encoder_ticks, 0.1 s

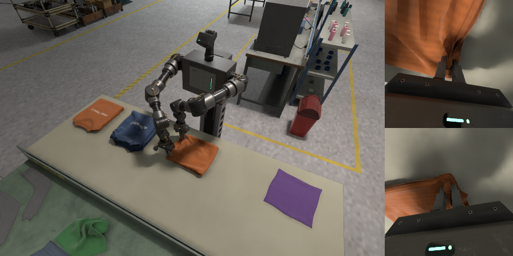R joints 83 -4 -107 56 -63 7 -30, 585 20 838, 0 18 -98, 4 -98 -18, 13. L joints 91 -13 -121 100 -70 -4 27, 396 8 837, 8 17 -98, 8 -98 -17, 14. Torso joints 759. Base. Camera 1239 618 2016, -59 -37 -72, -54 84 2
2987,2005,834,2690,1330,2133,1710,13,3088,1901,675,3190,1249,1999,2355,14,759,0,0,2048

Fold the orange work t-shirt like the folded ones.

2984,1995,830,2669,1331,2143,1703,10,3088,1905,673,3192,1248,2001,2353,10,759,0,0,2048
